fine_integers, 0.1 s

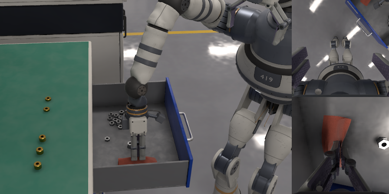R 503 -212 39, 15 16 -97, -69 -68 -22, 2. L 306 3 458, 0 0 -100, 0 -100 0, 120. Camera 1182 328 902, -64 -49 -59, -62 79 2
50287,-21183,3863,-27013,11283,-1166,154,30574,318,45768,31381,18,14,11998

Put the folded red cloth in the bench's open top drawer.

49039,-22299,3033,-26680,11137,-1329,0,30570,317,45776,31394,16,17,12000
